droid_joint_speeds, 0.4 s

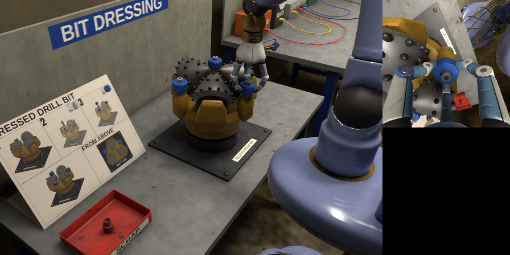R joints 88 19 75 122 -23 55 -117, 383 -137 261, 0 0 -100, -44 90 0, 41, tips 0 -29 146, 25 14 146, -24 14 146. Torso joints 517. Base. Camera 65 785 758, 41 -72 -56, -87 -49 0

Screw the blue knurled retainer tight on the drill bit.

[-0.37, -0.25, -0.52, 0.01, 0.35, -0.10, 1.62, 0.82, 0.000, 0.000, 0.000, 0.000, 0.000, 0.000, 0.000, 0.000, 0.000, 0.000, 0.000, 0.000, 0.000]
